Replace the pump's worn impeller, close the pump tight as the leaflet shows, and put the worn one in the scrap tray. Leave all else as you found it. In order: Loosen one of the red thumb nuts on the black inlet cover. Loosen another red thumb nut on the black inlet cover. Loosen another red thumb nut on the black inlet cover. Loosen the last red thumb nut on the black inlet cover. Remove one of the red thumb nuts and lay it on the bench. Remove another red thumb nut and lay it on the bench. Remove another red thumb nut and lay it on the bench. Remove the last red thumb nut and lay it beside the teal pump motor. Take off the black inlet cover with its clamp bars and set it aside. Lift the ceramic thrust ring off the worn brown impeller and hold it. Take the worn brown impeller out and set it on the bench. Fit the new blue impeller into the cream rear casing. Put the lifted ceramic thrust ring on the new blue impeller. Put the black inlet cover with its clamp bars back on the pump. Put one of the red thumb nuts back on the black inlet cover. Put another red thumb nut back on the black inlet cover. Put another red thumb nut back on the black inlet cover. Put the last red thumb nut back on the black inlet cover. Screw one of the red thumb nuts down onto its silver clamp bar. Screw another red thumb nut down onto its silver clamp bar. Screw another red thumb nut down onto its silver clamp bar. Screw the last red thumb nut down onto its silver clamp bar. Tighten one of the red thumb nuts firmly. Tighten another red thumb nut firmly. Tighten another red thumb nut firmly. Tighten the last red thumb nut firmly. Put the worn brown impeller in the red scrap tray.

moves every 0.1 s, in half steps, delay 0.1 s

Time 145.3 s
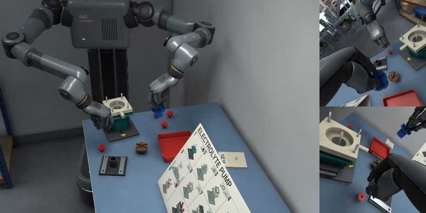C535 R444736547500600500600500503010t517533623i525558625m506559625r486543557e353672599 L498705547500600500594500535008t517466624i525441625m506443625r487458557e551672635

L404502573502528502500
Rt499506498i500497499m500494497 L408504574502524500500
L412506576500520500500e498504498
L416506575500516502500e498504498
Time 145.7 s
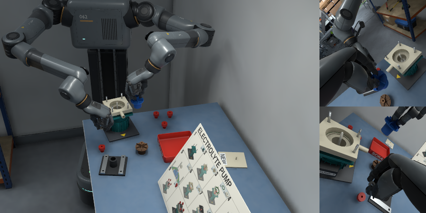C535 R444736547500600500600500503010t516532623i524558625m506559625r486543557e353672599 L477706562501600500599499514008t517466623i525441625m506443625r486457556e551674634

L427506569502512502500e497504496
L438510562502508502500
Rt501508498m500495498 L454518545500504502500
Rr500500499 L468526529500502502500
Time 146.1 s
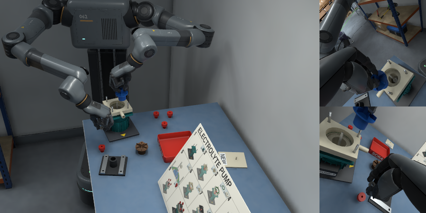C535 R444736547500600500600500503010t516532623i524557624m506559624r486543557e353672599 L461708577500600500600500504008t517466623i525441625m506443625r486457556e550675634

L484528516
L495526505
L500516500
Rt501509498m500494498
